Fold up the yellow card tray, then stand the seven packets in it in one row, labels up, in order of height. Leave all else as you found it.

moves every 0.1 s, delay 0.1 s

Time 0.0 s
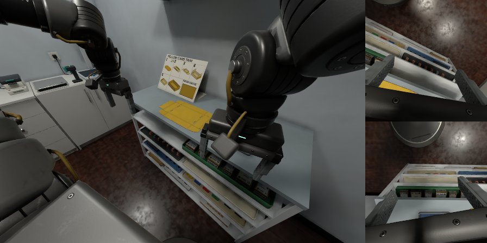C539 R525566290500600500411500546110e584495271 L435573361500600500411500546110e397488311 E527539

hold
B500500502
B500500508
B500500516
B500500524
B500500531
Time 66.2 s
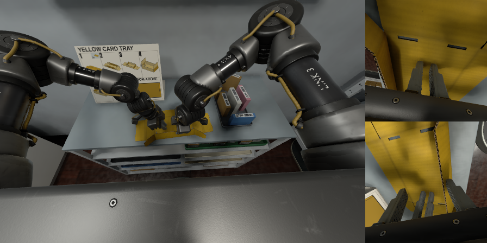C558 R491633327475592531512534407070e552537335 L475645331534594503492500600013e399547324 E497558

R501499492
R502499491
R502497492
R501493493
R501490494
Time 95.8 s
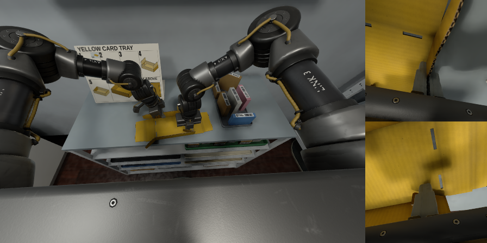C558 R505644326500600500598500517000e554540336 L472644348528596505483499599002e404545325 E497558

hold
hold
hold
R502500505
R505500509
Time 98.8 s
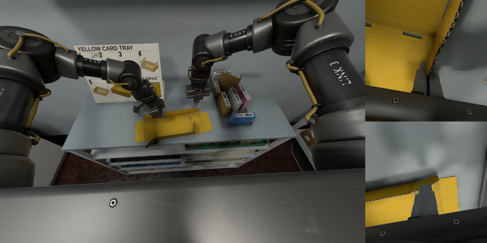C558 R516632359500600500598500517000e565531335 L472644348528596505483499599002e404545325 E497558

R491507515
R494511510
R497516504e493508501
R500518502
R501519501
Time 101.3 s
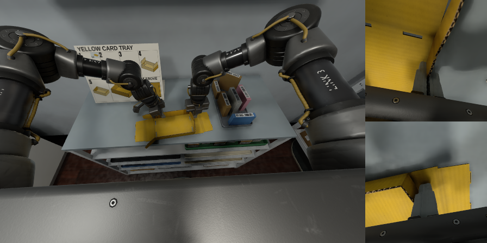C558 R514644346500600500598500517000e564539336 L472644348528596505483499599002e404545325 E497558

R485501494
R485501496
R485501498
R484501500
R485501503e485499499
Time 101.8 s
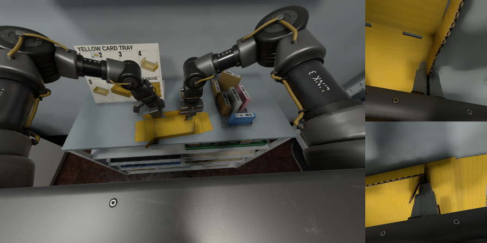C558 R507644344500600500598500517000e557540336 L472644348528596505483499599002e404545325 E497558

R486501506
R489500507
R490500507
R492501507
R494501507
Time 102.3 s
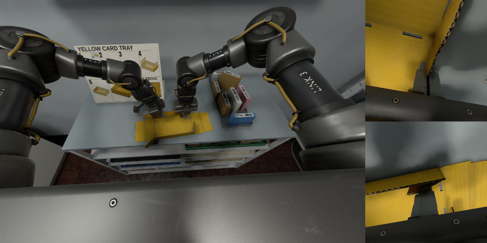C558 R502644346500600500598500517000e552540336 L472644348528596505483499599002e404545325 E497558

R497501505
hold
R504501499
R507501496
R509501494
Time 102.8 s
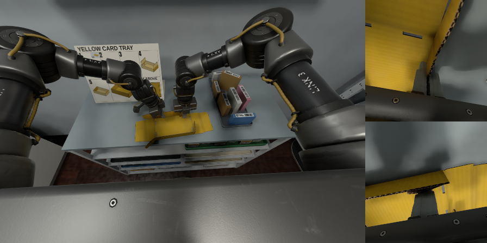C558 R502644346500600500598500518000e552540336 L472644348528596505483499599002e404545325 E497558

R509501495
R510501496
R511500498
R511500499
R512501500
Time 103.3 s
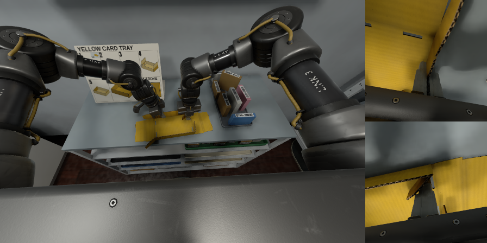C558 R507644344500600500598500517000e557540336 L472644348528596505483499599002e404545325 E497558

R514501502
R516499505
R517496508
R516494510
R514491506
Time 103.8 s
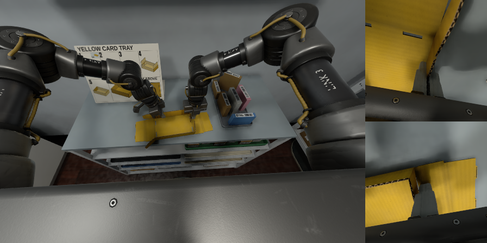C558 R515642346500600500598500518000e564538336 L472644348528596505483499599002e404545325 E497558

R512487501
R511485497
R510485497500500500540e511484497
R510485498500500500540
R509484498500500500540
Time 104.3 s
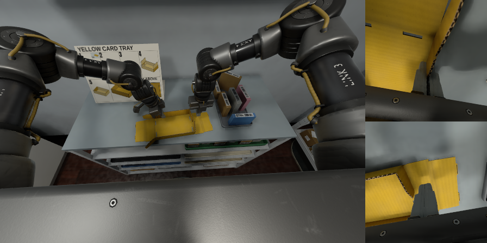C558 R520635345500600500598500518013e571532335 L472645348528596505483499599002e404545325 E497558

R509483498499500500540
R508483498499500500528
R505489499
hold
hold
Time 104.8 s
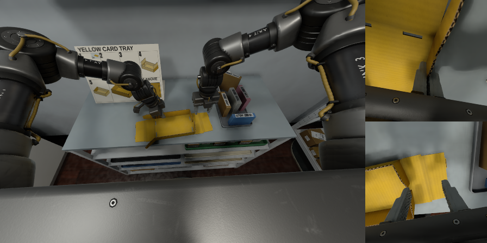C558 R524629344500600500598500517056e575527333 L472645348528596505483499599002e404545326 E497558

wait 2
R500501501500500500460 L500507500
R500501501500500500460 L500504500
R500501501500500500460 L501502500
R500500501500500500460 L500500500
R500500501500500500471 L495500501500500500500
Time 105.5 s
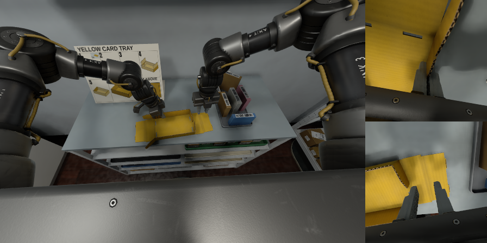C558 R524629343500600500598500517016e575527332 L472644347528596505483500599002e404545325 E497558

L488499502500501499500
R500500499 L484499502500502499500
L483499502500503498500
R498501499499501506500 L484499502500503498500
R496502498499503512500 L484499503501502498500
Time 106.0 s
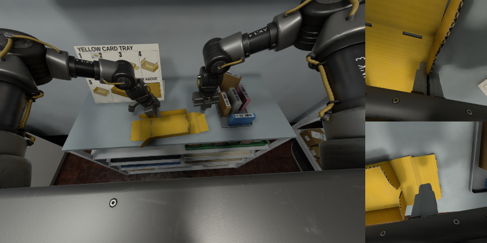C558 R524629343497600500598503517000e577527332 L465644348530595504486501599002e397545322 E497558

R496502497498504515500 L486499503501502499500
R496502496498504516500 L488499502501502498500
R495502497498504516500 L488499502500502498500
R495502497498504516500 L487499502500502498500
R495501497498504515500 L488499502500502498500
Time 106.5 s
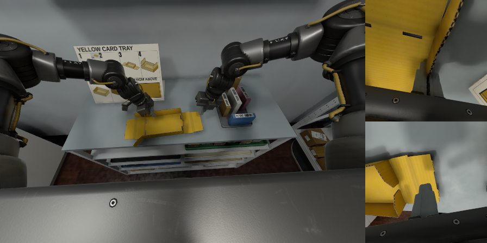C558 R521630342473596498596527510000e591534330 L459644349532595503489500599002e391545320 E497558

R496502497498504514500 L488500502501502497500e489498494
R497507498499502510500 L488500502501502497500
R499513499 L488499502
R499516499 L492500501500501499500
R499516500
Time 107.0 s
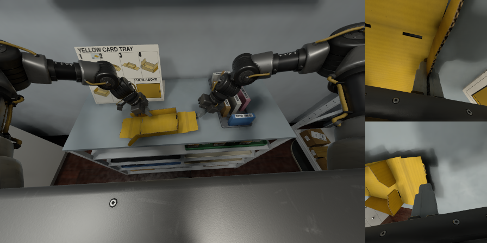C558 R520634341458591497590542506000e603543327 L453644350536593503492500600002e386545317 E497558

R500516500e496508502 L500500500
R501516500
R500516500
R500515499
R500510499 L500500500500500499500
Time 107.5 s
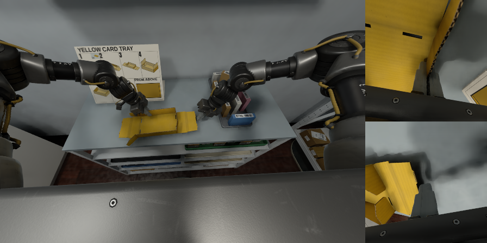C558 R520643341458591497590542506000e601549328 L453644350536593503493500600002e386545317 E497558

R500504500
hold
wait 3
R500499499
hold
hold
